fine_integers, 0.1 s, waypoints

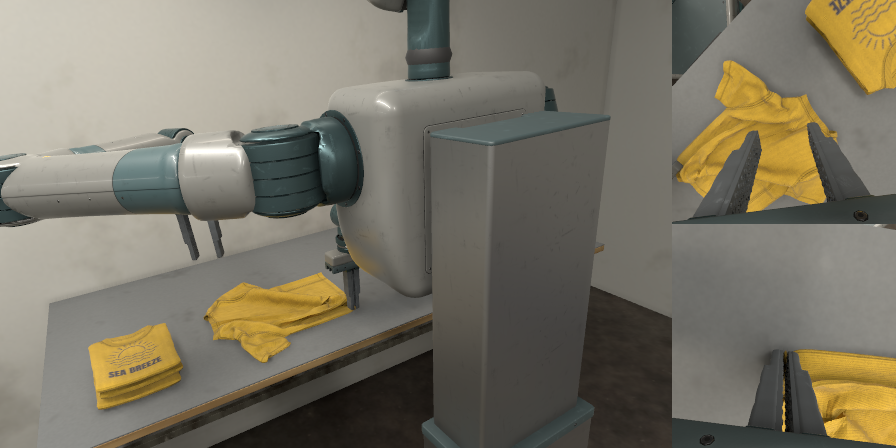R 488 -89 15, 0 0 -100, 1 100 0, 4. L 541 264 253, 0 -9 -100, 57 82 -7, 50. Base. Camera -496 470 665, 83 -44 -34, -49 -87 -8
48827,-8865,1549,195,31414,68,388,54102,26443,25258,9204,29713,-1257,5044,0,0,0

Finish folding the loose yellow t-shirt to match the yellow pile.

48812,-9078,1536,113,31456,63,214,54091,26351,25290,9261,29680,-1194,5044,14,-36,-1
